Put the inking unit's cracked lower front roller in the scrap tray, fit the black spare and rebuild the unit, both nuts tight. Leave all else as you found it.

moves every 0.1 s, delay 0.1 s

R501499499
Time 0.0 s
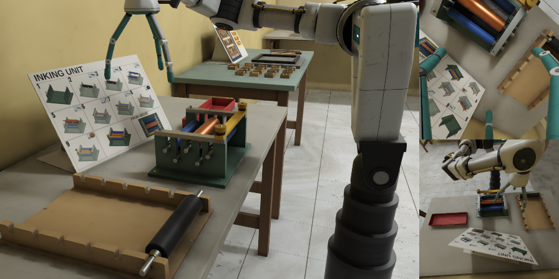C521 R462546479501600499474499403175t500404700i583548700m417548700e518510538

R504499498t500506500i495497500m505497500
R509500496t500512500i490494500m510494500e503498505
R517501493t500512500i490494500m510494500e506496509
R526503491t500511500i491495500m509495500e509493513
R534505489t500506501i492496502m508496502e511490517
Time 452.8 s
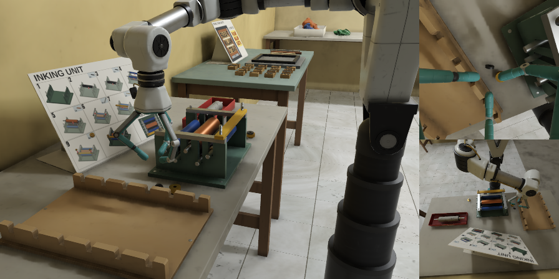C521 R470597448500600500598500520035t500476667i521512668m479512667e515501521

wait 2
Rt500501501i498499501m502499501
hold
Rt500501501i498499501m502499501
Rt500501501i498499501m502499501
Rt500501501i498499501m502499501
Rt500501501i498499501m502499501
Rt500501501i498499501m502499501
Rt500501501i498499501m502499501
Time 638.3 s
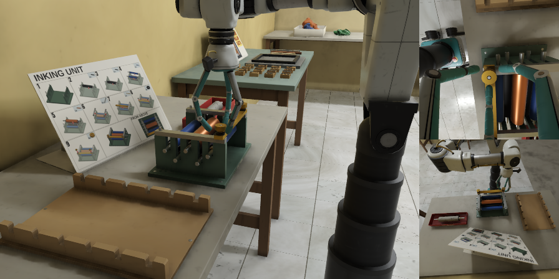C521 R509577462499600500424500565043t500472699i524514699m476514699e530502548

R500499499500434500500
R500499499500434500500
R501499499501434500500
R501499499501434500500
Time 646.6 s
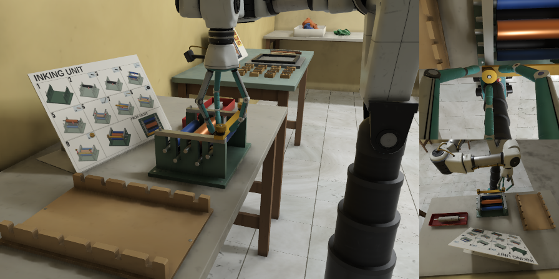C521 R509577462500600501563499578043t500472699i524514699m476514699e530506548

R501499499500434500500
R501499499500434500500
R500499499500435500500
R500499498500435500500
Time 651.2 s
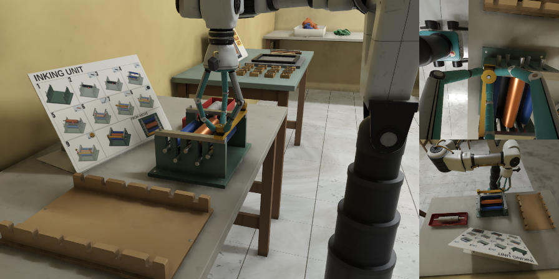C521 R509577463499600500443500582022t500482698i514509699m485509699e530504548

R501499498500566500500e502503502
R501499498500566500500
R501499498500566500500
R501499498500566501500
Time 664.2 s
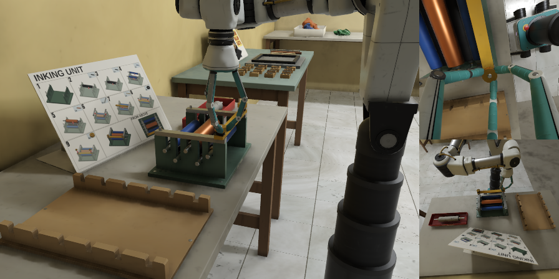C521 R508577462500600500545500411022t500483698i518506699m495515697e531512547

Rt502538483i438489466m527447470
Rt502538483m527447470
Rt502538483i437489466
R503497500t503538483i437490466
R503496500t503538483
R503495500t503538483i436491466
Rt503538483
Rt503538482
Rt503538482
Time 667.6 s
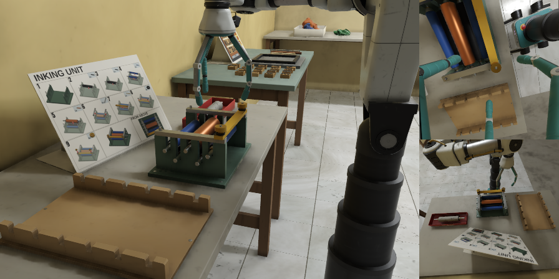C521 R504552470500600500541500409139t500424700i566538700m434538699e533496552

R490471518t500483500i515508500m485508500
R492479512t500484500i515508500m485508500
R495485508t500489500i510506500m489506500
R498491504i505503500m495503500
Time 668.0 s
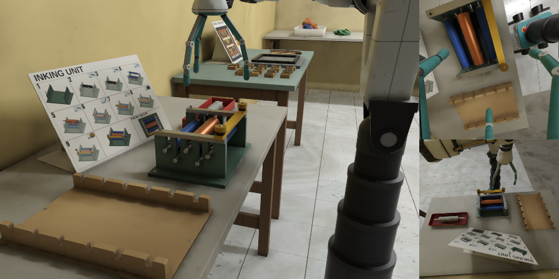C521 R502546475500600499541499409175t500405699i583547700m417547699e536491555

hold
hold
hold
hold
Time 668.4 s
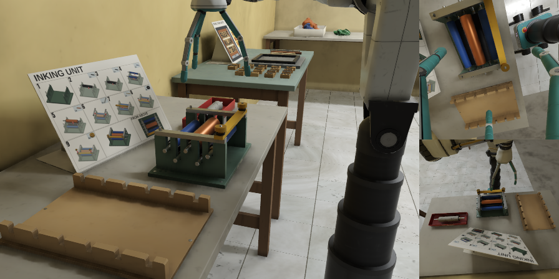C521 R501545476500600500541499409175t500404699i584548700m416548699e536491555

hold
hold
hold
hold
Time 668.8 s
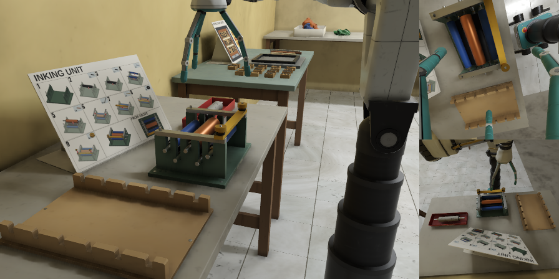C521 R501545476500600500541500409175t500404699i584548700m416548699e536490555

hold
hold
hold
hold
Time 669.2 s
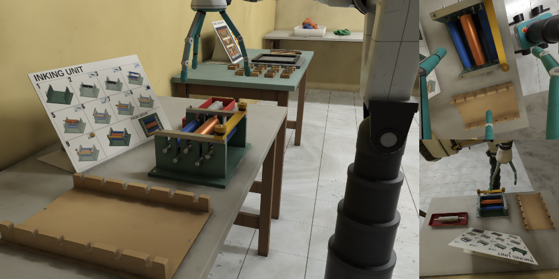C521 R501545476500600500541500409175t500404699i584548700m416548699e536490555

done
